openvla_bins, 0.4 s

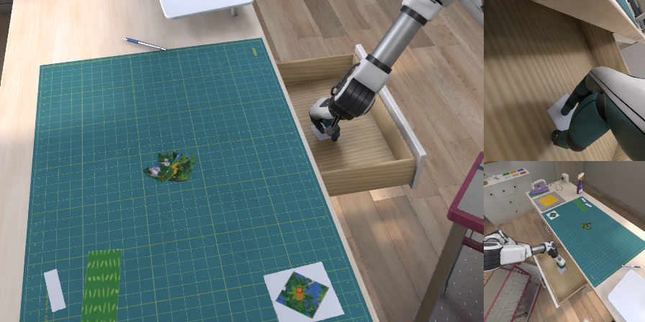R 223 -72 1521, 28 56 78, -64 -50 59, 14, tips 15 26 124, 15 68 125, 6 43 74, -10 40 66. Camera 1832, -2 -70 -71

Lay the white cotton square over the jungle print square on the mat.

128 119 126 124 131 151 51 128 127 128 129 130 128 128 128 128 128 128 128
